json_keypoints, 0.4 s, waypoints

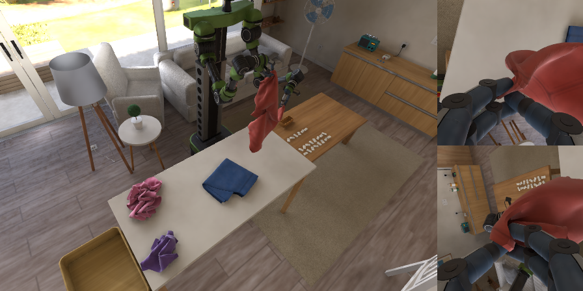R 610 -144 1458, 14 75 -64, -11 -64 -76, 0, tips 0 -6 145, 12 5 148, -12 3 146. L 589 118 1091, 13 -45 -88, 22 -85 47, 0, tips 0 2 144, 12 -5 148, -12 3 144. Base. Camera 1319 -1135 2140, -49 45 -75, 62 78 5
{"right": {"points": [594.0, -234.1, 1535.8, 611.6, -137.6, 1466.0, 609.4, -150.3, 1450.8], "thumb": [0.0, -5.5, 145.2], "index": [11.5, 5.4, 147.5], "middle": [-11.5, 3.0, 146.1]}, "left": {"points": [573.1, 172.2, 1196.8, 590.8, 109.4, 1095.6, 586.3, 126.5, 1086.2], "thumb": [0.0, 2.5, 144.1], "index": [11.5, -5.2, 147.9], "middle": [-11.5, 3.4, 143.7]}, "base": [0.0, 0.0, 0.000]}

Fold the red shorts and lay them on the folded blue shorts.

{"right": {"points": [585.3, -179.4, 1569.7, 603.0, -82.6, 1500.4, 600.8, -95.2, 1485.0], "thumb": [0.0, 26.9, 122.9], "index": [11.5, -22.4, 131.3], "middle": [-11.5, -22.0, 130.8]}, "left": {"points": [565.7, 134.0, 1148.2, 582.6, 75.0, 1044.6, 577.8, 92.7, 1035.7], "thumb": [0.0, -26.9, 123.1], "index": [11.5, 24.6, 130.2], "middle": [-11.5, 22.4, 131.8]}}
